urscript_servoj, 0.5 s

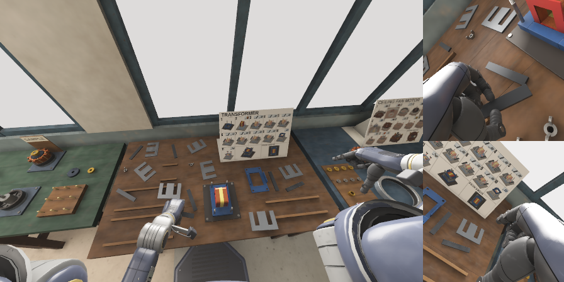R joints 98 44 -31 110 67 -113 -29, 283 -484 1119, 0 0 -100, 100 8 0, 72, tips 15 -12 123, 15 105 124, 6 43 74, -10 40 66, -21 39 60. L joints -3 -36 -13 118 -9 -46 3, 287 109 846, 0 0 -100, -97 23 0, 7, tips 18 -31 107, 18 -61 108, 7 -45 62, -10 -42 56, -22 -41 51. Torso joints 679. Base. Camera 108 -10 1540, 65 -7 -76, -10 -99 0
servoj([1.7171, 0.7702, -0.5466, 1.9182, 1.1649, -1.9807, -0.5010]) # right
rq_move(65) # right
set_thumb([0.015, -0.012, 0.123]) # right
set_index([0.015, 0.105, 0.124]) # right
set_middle([0.006, 0.043, 0.074]) # right
set_ring([-0.010, 0.040, 0.066]) # right
set_little([-0.021, 0.039, 0.060]) # right
servoj([-0.0609, -0.6285, -0.2291, 2.0597, -0.1622, -0.7984, 0.0495]) # left
rq_move(237) # left
set_thumb([0.018, -0.031, 0.107]) # left
set_index([0.018, -0.061, 0.108]) # left
set_middle([0.007, -0.045, 0.062]) # left
set_ring([-0.010, -0.042, 0.056]) # left
set_little([-0.022, -0.041, 0.051]) # left
set_torso([0.679])
set_base([0.000, 0.000, 0.0000])

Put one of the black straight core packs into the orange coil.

servoj([1.7154, 0.7759, -0.5441, 1.9168, 1.1684, -1.9826, -0.4974]) # right
set_middle([0.006, 0.043, 0.075]) # right
servoj([-0.3640, -0.5649, 0.1661, 2.0460, 0.3642, -0.8927, -0.4653]) # left
rq_move(255) # left
set_thumb([0.018, -0.037, 0.104]) # left
set_index([0.019, -0.055, 0.105]) # left
set_ring([-0.010, -0.043, 0.056]) # left
set_little([-0.021, -0.041, 0.052]) # left
set_base([0.000, 0.000, -0.0001])
